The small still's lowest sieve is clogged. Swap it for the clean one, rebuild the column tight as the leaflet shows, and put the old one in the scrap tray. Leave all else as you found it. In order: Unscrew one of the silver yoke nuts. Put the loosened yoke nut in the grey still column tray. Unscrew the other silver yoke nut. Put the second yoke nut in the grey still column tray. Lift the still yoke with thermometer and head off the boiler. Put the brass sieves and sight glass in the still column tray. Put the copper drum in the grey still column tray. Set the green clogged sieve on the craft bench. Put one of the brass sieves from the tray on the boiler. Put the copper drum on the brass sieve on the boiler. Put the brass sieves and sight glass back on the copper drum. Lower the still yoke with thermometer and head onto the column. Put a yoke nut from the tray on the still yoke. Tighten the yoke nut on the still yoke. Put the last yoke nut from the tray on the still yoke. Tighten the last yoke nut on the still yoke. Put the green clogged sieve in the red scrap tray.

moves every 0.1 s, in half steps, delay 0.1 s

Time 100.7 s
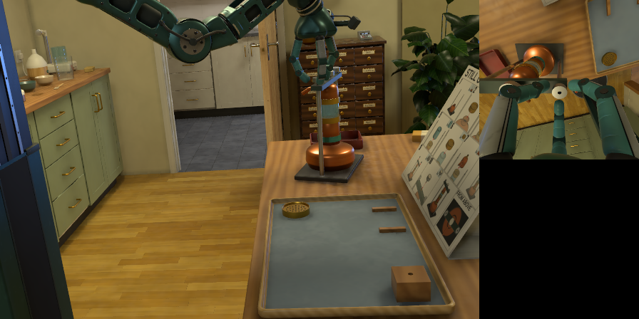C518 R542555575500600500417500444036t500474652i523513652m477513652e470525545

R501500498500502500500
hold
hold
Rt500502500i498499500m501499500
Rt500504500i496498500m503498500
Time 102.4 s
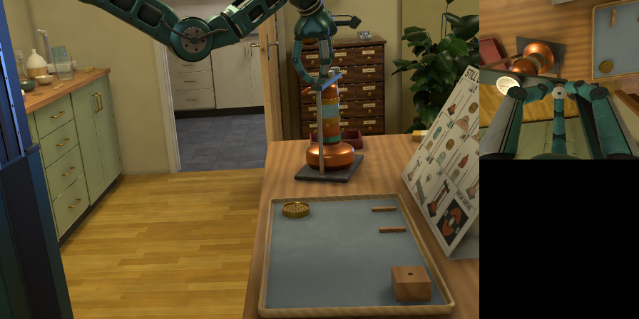C518 R542555574500600500445500417020t500482652i517510653m485509652e473523543

R500498500502428501500t500511495i485491492m512493493
R500498500502428501500t500512495i485490492m513493493
R501498498500428500500i484490492m513492493
R501498498500428500500t500513494i482489490m515492492
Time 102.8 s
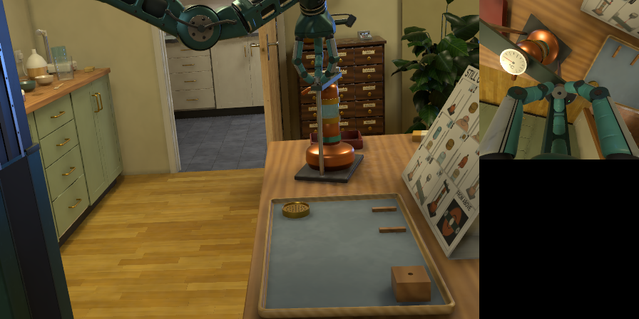C518 R542555574500600500487500401020t500482652i517510653m485509652e478516542

R500498500500428500500i482489490
R500496500500428500500i482489490
R502496501500430500500i482489490
R502498501500442500500
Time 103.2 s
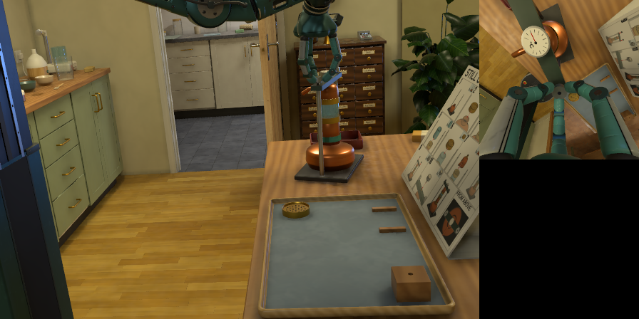C518 R542554574501600500538500408020t500482652i516509653m485509652e484503543

R500498500500458500500
R500498500500476500500
Ri485490491m513493493
Rt500509496i488491493m510495495
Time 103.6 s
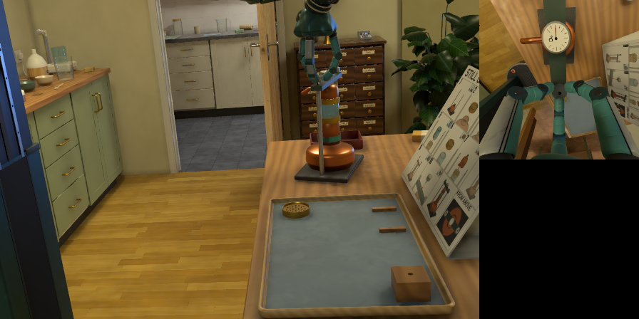C518 R542554574500600500556500417020t500482652i516509653m485509652e488494544

Ri487491493m510495495
Rt500507497i490493495m508496496
R500502500t500503499i497498499m503499499
R499504502t500499500i501500500m499500500
Rt500499500
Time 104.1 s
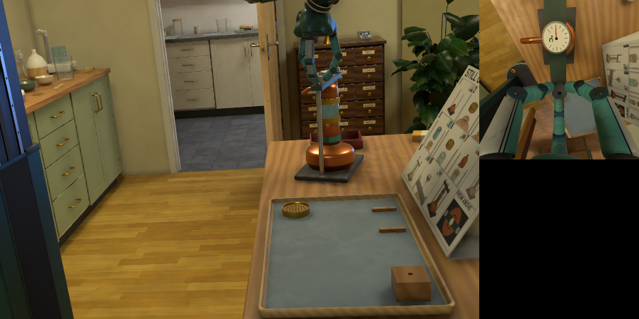C518 R542555574500600500556500417022t500481653i517510653m484509652e487494544

R500502500500504500500t500498500i501501500m499501500
R500500500500518500500t500498500i502501500m499501500
R498500499500536500500t500495500i505503500m496503500
R498500499500560500500t500495500m495503500
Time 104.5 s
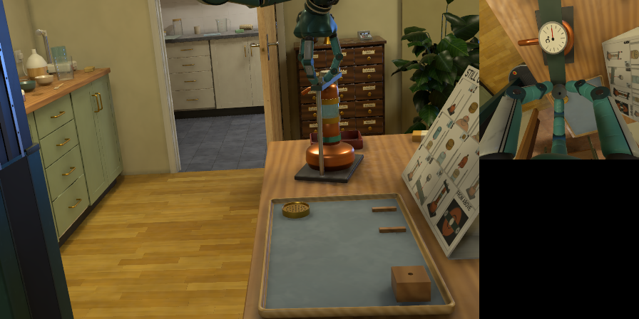C518 R542555575500600500540500408030t500477653i521512653m481511652e485501543

R500500500500578500500
R500500500502584501500
R500500500500586500500t500499500
R500500500500586500500
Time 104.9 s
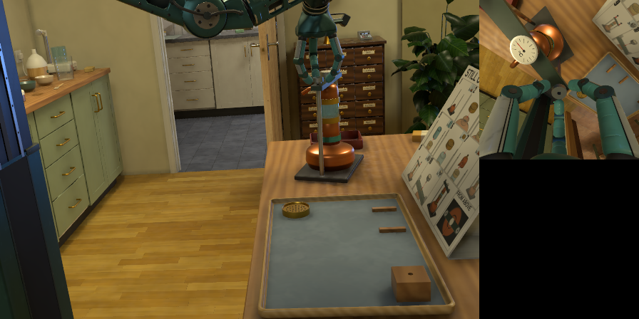C518 R542555574500600500488500401036t500474653i523513653m477513653e478515542

R499500502500588500500
R497502501500588500500
R497502501500584500500
R499500502500568500500
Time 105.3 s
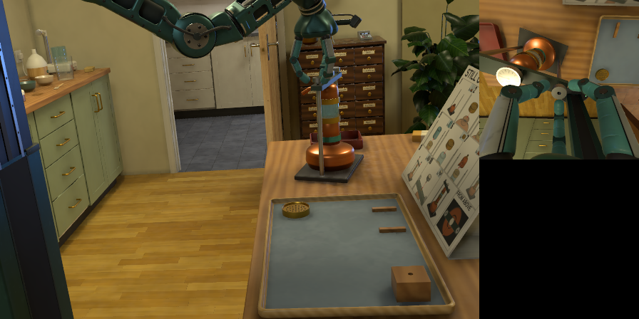C518 R542555575500600500433500426036t500474653i523513653m477513653e472523544

R500500500500550500500
R500500500498528499500
hold
R500500500
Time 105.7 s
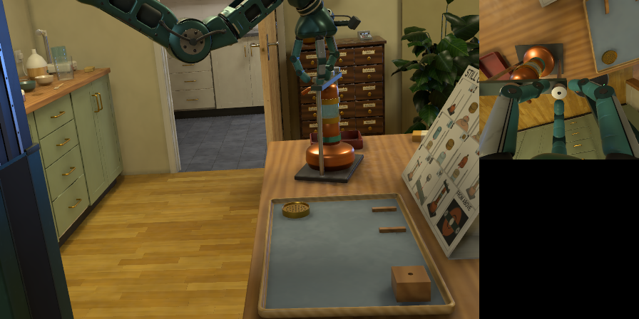C518 R542555575500600500417500445036t500474653i523513653m477513653e470525546

R500500500500500500500
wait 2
Rt500503500i496498500m503498500
Rt500506500i494497500m505497500
hold
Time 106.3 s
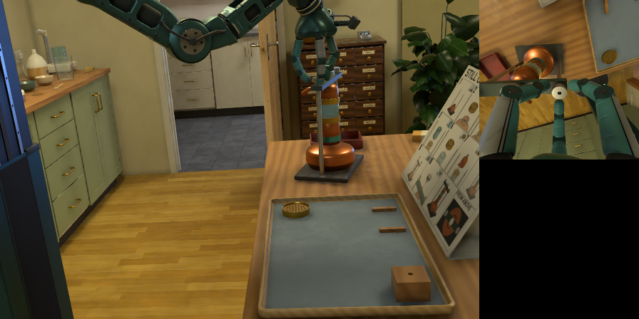C518 R542555575500600500417500445031t500476653i520512653m479512653e470525546

Rt500506500i494497499m505497500
Rt500506500i494497499m505497500
Rt500506500i499499499m505497500
R500500500500498500500t500503498i496497498m503498498
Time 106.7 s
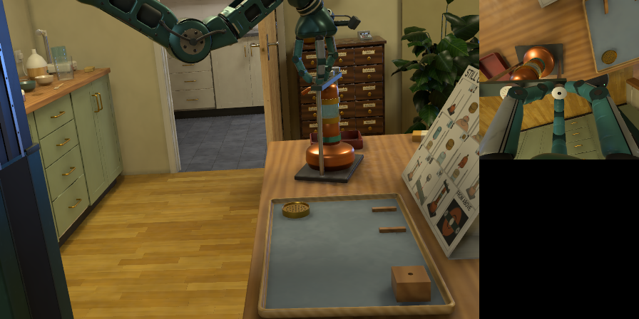C518 R542555575500600500417500445022t500481654i517510653m483510653e471525546

R500500500500484500500t500507495i489494494m510494494
R500500500500470500500t500510495i485492493m512493493
R501498498500450500500
R501498498500436500500t500509496
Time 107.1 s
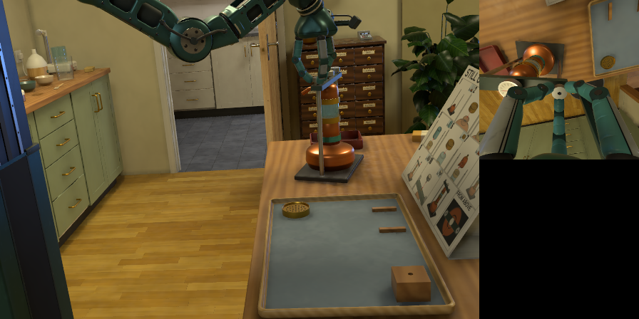C518 R542555575500600499430500429020t500482652i516509653m484509652e472524544

R500498500502430501500t500510496m512493494
R500498500502428501500t500511495i485491492m514492493
R500496500500428500500t500512494i483490491m515492492
R500498500500428500500t500513494i483490490m516491491
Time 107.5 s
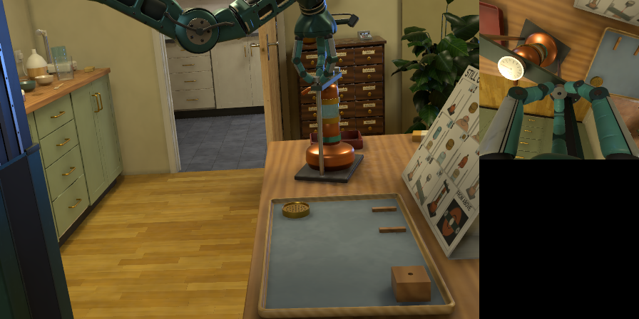C518 R542554575500600500475500403020t500482652i516509653m484509652e477518542

R498498499500428500500
R500498500502428501500
R500498500502426501500
R503498499500430500500
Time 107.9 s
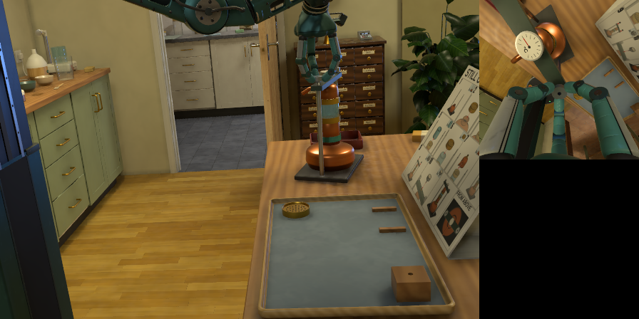C518 R542554574500600500526500404020t500482652i516509652m484509652e483507542

R502498501500442500500
R499498502500458500500
R500498500500476500500
R500500500t500511495i486492492m514493493
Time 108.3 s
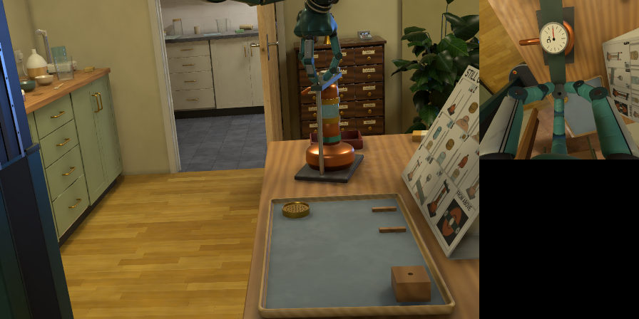C518 R542554575500600500556500417020t500482652i516509652m484509652e488493544

R500500500t500509496i488493494m511494494
hold
hold
R500496500
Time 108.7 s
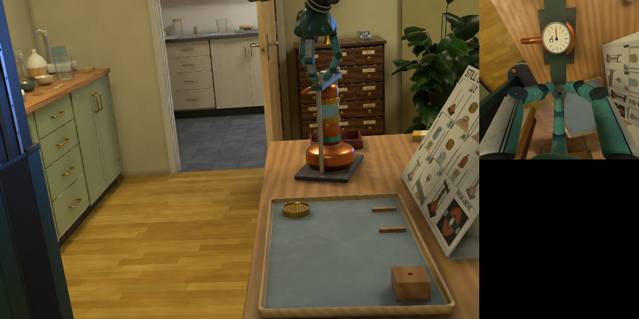C518 R542554575500600500556500417020t500482652i516509652m484509652e488493544

R500492500
R500488500
R498486499
R497482497500502500500
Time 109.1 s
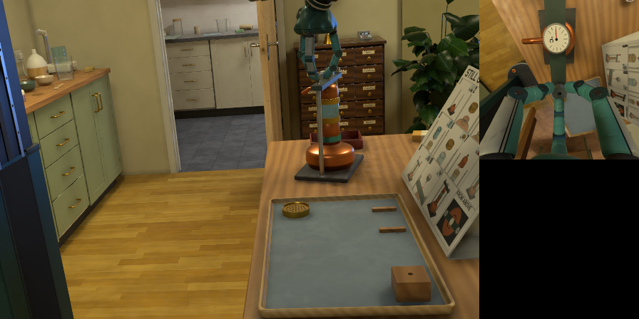C518 R542552575500600500556500417020t500482652i516509653m484509652e488493544

R497482492500506500500
R495490482500514500500
R490500474500522500500
R484506462500530500500
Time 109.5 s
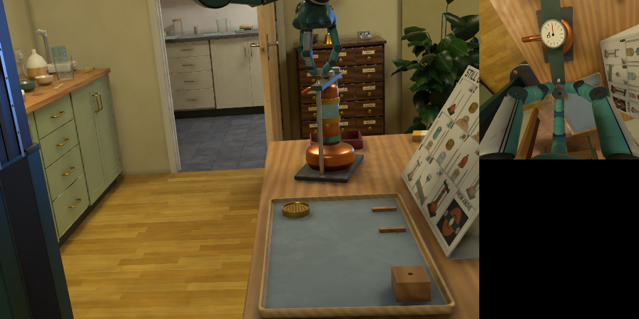C518 R541550571500600500548500412020t500482652i516509653m484509652e485502542

R483508455500534500500
R481510454499536502500
R481508454500536500500
R480508456500536500500
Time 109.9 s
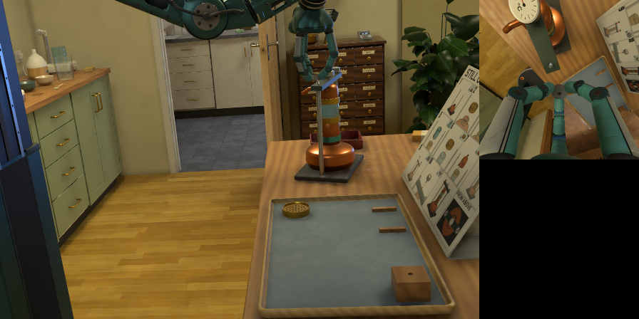C518 R537552562500600500524500403020t500482652i516509653m484509652e480516535

R481510454500536500500
R480520452499534502500
R479534444499530502500
R476548437500526500500
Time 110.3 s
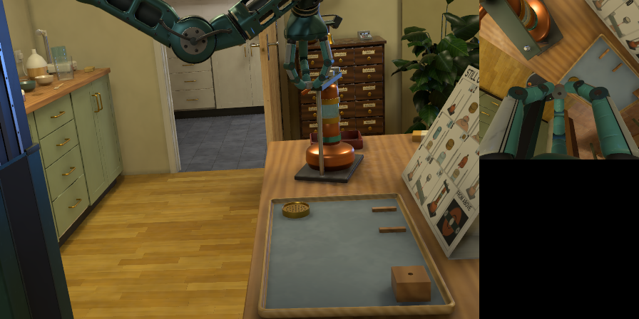C518 R532557550500600500498500400020t500482652i516509653m484509652e473526529

R474560431500524500500
R471568428500524500500
R472570426500524500500
R473568429498522499500
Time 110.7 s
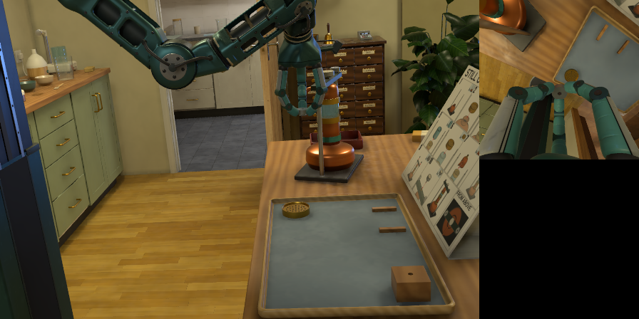C518 R527569537500600501483501402020t500482652i516509653m484509652e463536522

R474566431498522499500
R476568432500524500500
R475570429500524500500
R475572429500522500500
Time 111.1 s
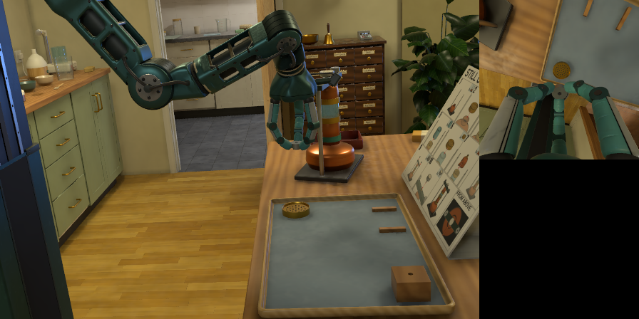C518 R521585521500600500464500407020t500482652i516509653m484509652e453543516

R475572429498522499500
R477572430498520499500m511495495
R478570431500518500500t500510496i486492493m513494494
R482568437500514500500t500511495i484491492m515493493
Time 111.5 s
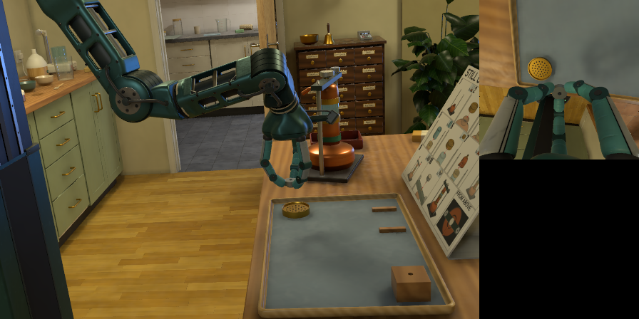C518 R516600506500600501452500412020t500482652i516509652m484509652e446547512

R484562447498510499500t500513494i483490490m516492491
R489550466498506499500m516492492
R492542483m516492492
R498530495m516492492
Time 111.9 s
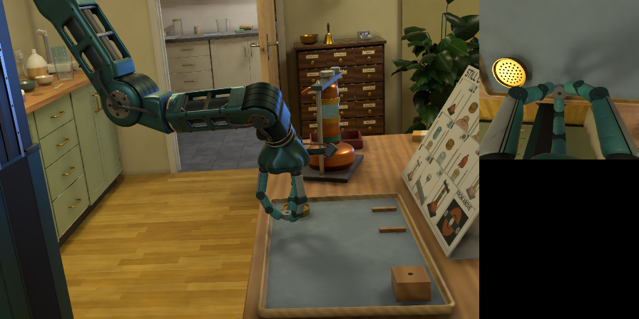C518 R514610500500600500448500414019t500482652i516509652m484509652e444547509

R500522500t500509496i488493494m511495495
R502516501m511495495
R500516500m511495495
R500510500m512495495
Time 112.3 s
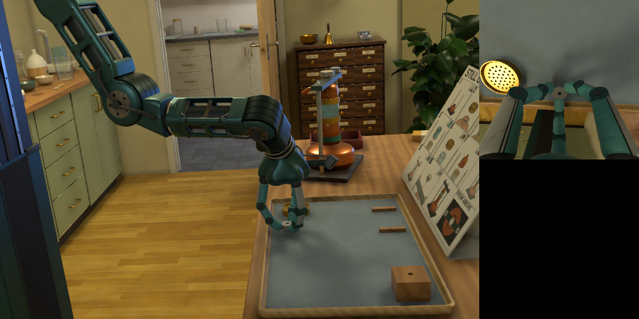C518 R514614500500600500448500414020t500482652i516509652m484509652e444547509

Rm512495494
Rm512495494
Rm512495494
Rm512495494
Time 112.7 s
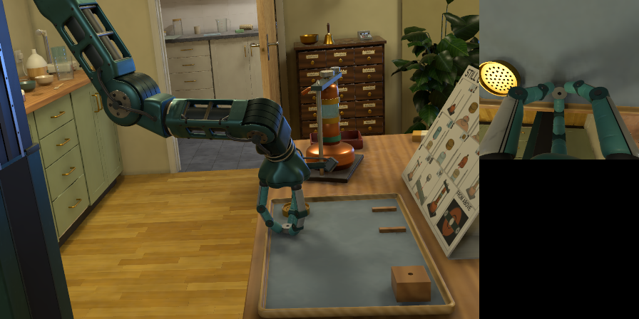C518 R514615500500600500448500414020t500482652i516509652m484509652e444547509

Rm512495495
Rm512495495
R500502500m512495495
R502506501m512495494
R502506501m512495494
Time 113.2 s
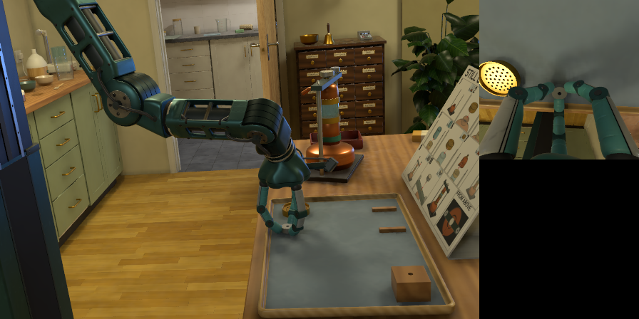C518 R514615500500600500448500414020t500482652i516509652m484509652e445547509

R500508500m512495494
Rt500510495i486492493m513494493
R500510500t500511495i485491492m515493492
R500512500t500513494i483490491m516492491
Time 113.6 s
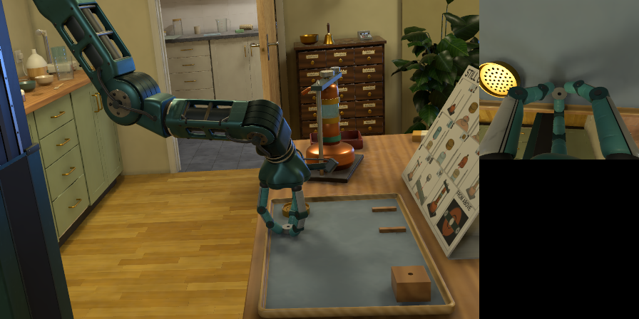C518 R515615500501600500448500414020t500482652i516509652m484509652e445546509

Rm517492491
Rm516492491
Rm516492492
Rm516492492
Rm516492492
Rt500509496i487493494m513494494
R500506500t500503498i496497498m504498498
R500502500t500499500i501500500m499500500
Rt500499500
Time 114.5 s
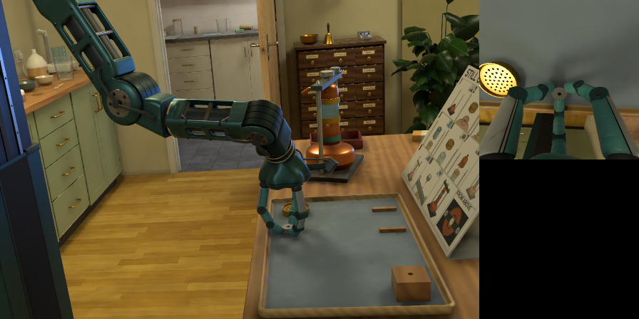C518 R515615500501600500448500414021t500482652i516509652m484509652e445547509

R499502502t500498500i501501500m499501500
R497498501t500498500i502501500m498501500
R497494501t500494500i505503500m495503500
R500486500t500489500i510506500m490506500
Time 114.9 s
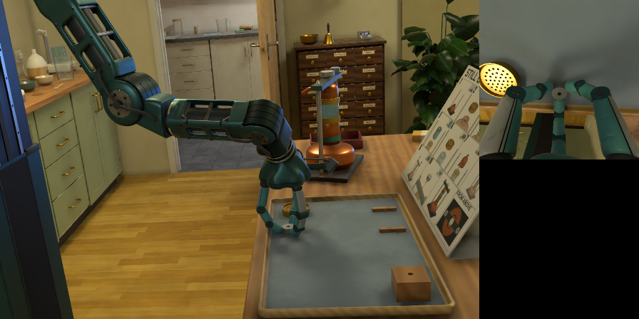C518 R514615500500600500448500414025t500479652i518511652m482511652e445547509

R500480500m492505500
R500474500i506503500
R500474500
R500484500
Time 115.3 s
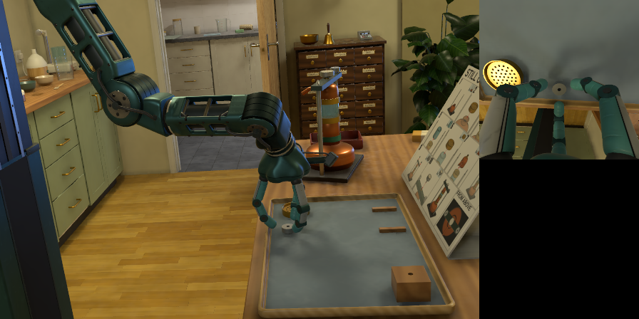C518 R514610500501600500448500414046t500469652i527516652m473515652e444547509

hold
hold
hold
R508486497500506500500
R513470495500510500500
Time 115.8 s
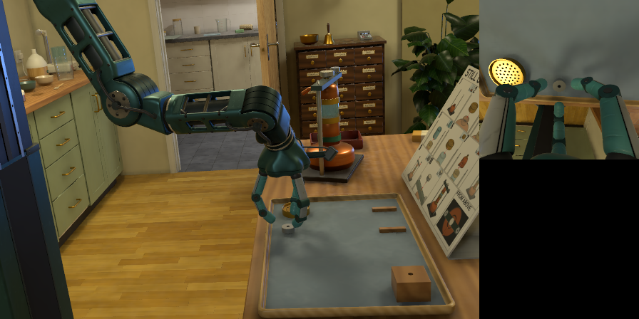C518 R515608500500600500447500415046t500469652i527516652m473516652e444547509

R521448492500516500500
R526434490500522500500
R534418489500528500500
R538410489500532500500
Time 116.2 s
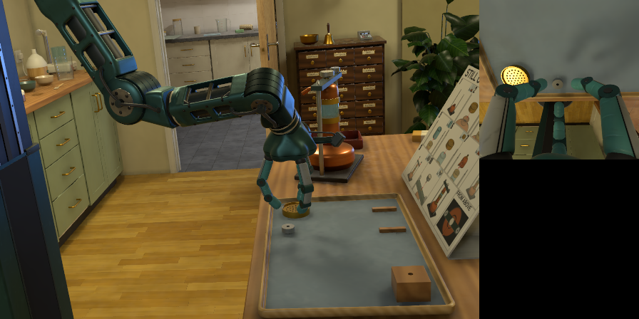C518 R519598498500600500437500422046t500469652i527516652m473516652e447545508

R541408486500534500500
R542412484500536500500
R540416483500538500500
R539418480500538500500
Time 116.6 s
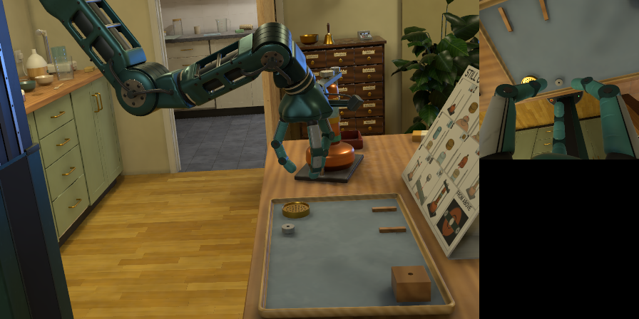C518 R528579495501600500420500441046t500469652i527516652m473516652e455540506

R539420480500536500500
R539422480500536500500
R539424480500538500500
R540424479500538500500
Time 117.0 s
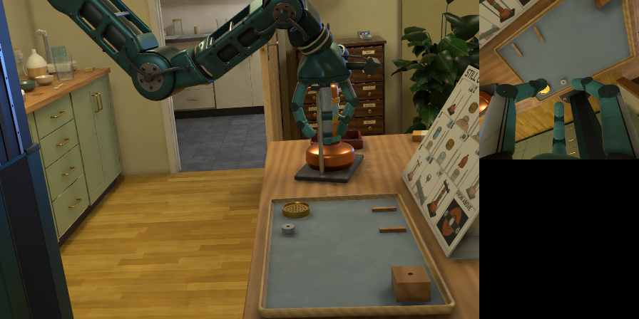C518 R537560491500600500405500468046t500469652i527516652m473516652e464532504

R537430481500532500500
R533440486500528500500
R526456490498522499500
R519470493498516499500
